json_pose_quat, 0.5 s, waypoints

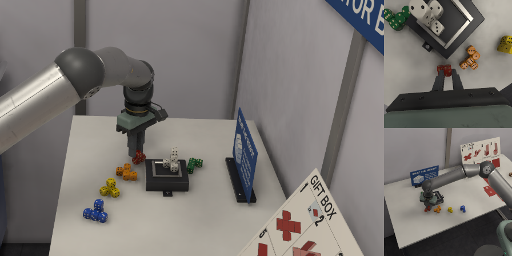R 609 -253 41, 0 0 -100, -92 39 0, 18. Base. Camera -645 -651 843, 86 17 -48, 24 -97 9
{"arm": {"position": [0.609, -0.253, 0.041], "rotation": [0.001, 0.554, -0.832, 0.000], "gripper": 0.018}, "base": [0.000, 0.000, 0.000]}

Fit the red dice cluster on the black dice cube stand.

{"arm": {"position": [0.597, -0.271, 0.093], "rotation": [0.000, 0.602, -0.798, 0.002], "gripper": 0.010}}
